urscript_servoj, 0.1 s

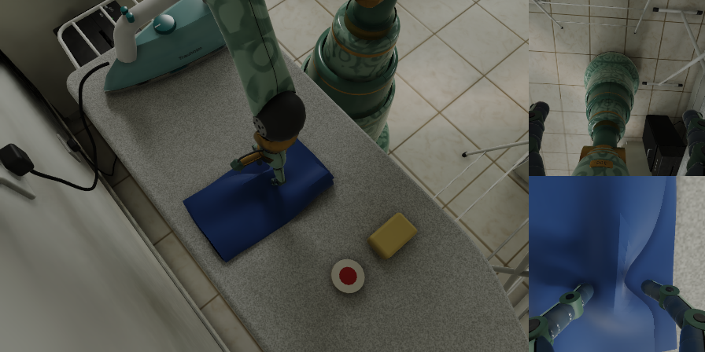R joints 20 118 -60 108 -78 44 2, 200 -491 912, -1 -10 -100, -100 10 0, 31, tips 0 -21 97, 0 21 97. L joints 108 13 -72 91 -75 110 -7, 357 -25 1144, 0 0 -100, 0 -100 0, 83, tips 0 50 96, 0 -49 97. Torso joints 386. Camera 383 -651 1533, -27 23 -94, 63 77 1
servoj([0.3404, 2.0570, -1.0422, 1.8846, -1.3577, 0.7756, 0.0409]) # right
rq_move(160) # right
set_thumb([0.000, -0.021, 0.097]) # right
set_index([0.000, 0.021, 0.097]) # right
servoj([1.8881, 0.2263, -1.2617, 1.5823, -1.3120, 1.9230, -0.1305]) # left
rq_move(0) # left
set_thumb([0.000, 0.050, 0.096]) # left
set_index([0.000, -0.049, 0.097]) # left
set_torso([0.386])

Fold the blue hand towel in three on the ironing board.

servoj([0.3274, 2.0443, -1.0448, 1.8834, -1.3841, 0.7585, 0.0634]) # right
rq_move(159) # right
set_index([0.000, 0.022, 0.097]) # right
